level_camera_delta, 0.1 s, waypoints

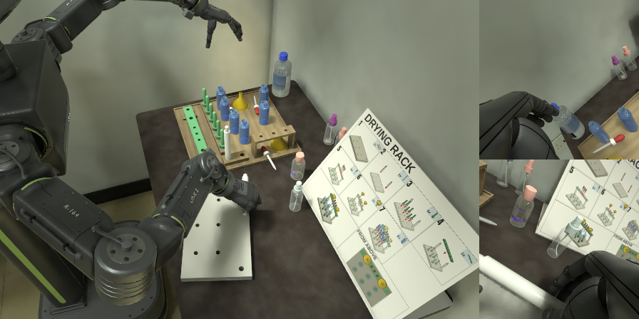R 7 813 573, 1 99 14, 100 0 -4, 13, tips 13 26 105, 20 51 106, 5 51 105, -9 36 47, -18 35 43. L -54 611 1024, 12 99 -6, -97 10 -23, 81, tips 13 10 103, 18 -89 104, 3 -90 105, -11 -90 102, -24 -88 86. Base. Camera 875, -1 75 67, 100 1 0

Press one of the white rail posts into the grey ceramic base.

R500501500500500500487t502515496i499491497m500494497r500500500l501499501 L500500500500500500500 B500500500
